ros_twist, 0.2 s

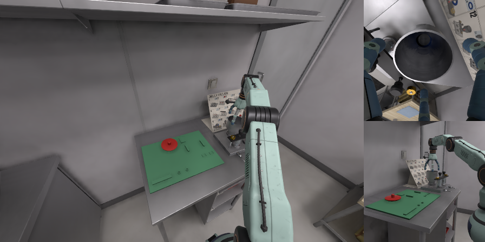R 453 -495 184, 0 0 -100, 35 -94 0, 135, tips 0 -76 146, 65 38 147, -65 37 147. Base. Camera 48 167 665, 70 -39 -60, -49 -87 0

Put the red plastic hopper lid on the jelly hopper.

twist: {linear: {x: 0.003, y: 0.002, z: 0.039}, angular: {x: 0.00, y: 0.00, z: 0.00}}
gripper: {position: 0.134}
thumb: {thumb_x: 0.000, thumb_y: 0.000, thumb_z: 0.000}
index: {index_x: 0.000, index_y: 0.000, index_z: 0.000}
middle: {middle_x: 0.000, middle_y: 0.000, middle_z: 0.000}
cmd_vel: {linear: {x: 0.000, y: 0.000}, angular: {z: 0.00}}
